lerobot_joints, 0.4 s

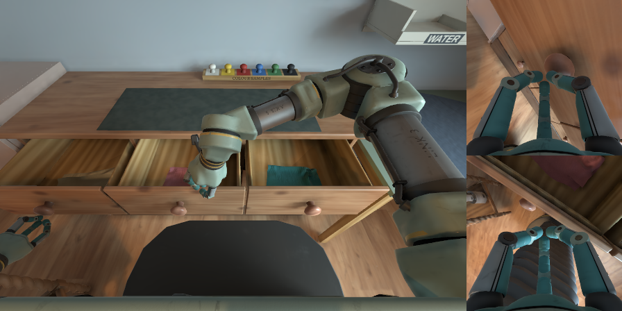R joints 96 9 -103 118 -121 72 3, 365 96 883, 6 30 -95, 0 -95 -30, 7, tips 0 -11 146, 10 6 146, -10 5 146. L joints 45 89 -122 87 -62 -56 11, 317 666 724, 85 18 -49, 49 7 87, 7, tips 0 12 147, 10 -5 147, -10 -5 147. Torso joints 320. Base. Head 0 50. Camera 101 3 1350, 63 0 -77, 0 -100 0
{"right_j1.pos": 95.5, "right_j2.pos": 8.8, "right_j3.pos": -103.0, "right_j4.pos": 117.9, "right_j5.pos": -121.5, "right_j6.pos": 72.5, "right_j7.pos": 2.5, "right_grip.pos": 5, "right_thumb_x.pos": 0.0, "right_thumb_y.pos": -11.5, "right_thumb_z.pos": 146.5, "right_index_x.pos": 10.3, "right_index_y.pos": 5.9, "right_index_z.pos": 146.3, "right_middle_x.pos": -9.7, "right_middle_y.pos": 5.5, "right_middle_z.pos": 146.4, "left_j1.pos": 44.6, "left_j2.pos": 89.1, "left_j3.pos": -121.5, "left_j4.pos": 87.5, "left_j5.pos": -61.9, "left_j6.pos": -55.7, "left_j7.pos": 11.3, "left_grip.pos": 5, "left_thumb_x.pos": 0.0, "left_thumb_y.pos": 12.2, "left_thumb_z.pos": 146.7, "left_index_x.pos": 9.9, "left_index_y.pos": -5.5, "left_index_z.pos": 146.8, "left_middle_x.pos": -10.3, "left_middle_y.pos": -5.5, "left_middle_z.pos": 146.7, "t1.pos": 320.4, "forward.pos": 0.0, "left.pos": 0.0, "turn_left.pos": 0.0, "pan.pos": 0.0, "tilt.pos": 50.4}

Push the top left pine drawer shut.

{"right_j1.pos": 95.5, "right_j2.pos": 8.8, "right_j3.pos": -103.0, "right_j4.pos": 117.7, "right_j5.pos": -121.3, "right_j6.pos": 72.4, "right_j7.pos": 2.4, "right_grip.pos": 5, "right_thumb_x.pos": 0.0, "right_thumb_y.pos": -11.4, "right_thumb_z.pos": 146.6, "right_index_x.pos": 9.8, "right_index_y.pos": 6.2, "right_index_z.pos": 146.7, "right_middle_x.pos": -10.0, "right_middle_y.pos": 5.7, "right_middle_z.pos": 146.6, "left_j1.pos": 46.0, "left_j2.pos": 87.5, "left_j3.pos": -119.6, "left_j4.pos": 85.7, "left_j5.pos": -62.0, "left_j6.pos": -52.1, "left_j7.pos": 9.9, "left_grip.pos": 6, "left_thumb_x.pos": 0.0, "left_thumb_y.pos": 11.5, "left_thumb_z.pos": 146.1, "left_index_x.pos": 10.0, "left_index_y.pos": -5.6, "left_index_z.pos": 146.8, "left_middle_x.pos": -10.6, "left_middle_y.pos": -5.6, "left_middle_z.pos": 146.8, "t1.pos": 320.4, "forward.pos": 0.0, "left.pos": 0.1, "turn_left.pos": 0.0, "pan.pos": 0.0, "tilt.pos": 50.4}
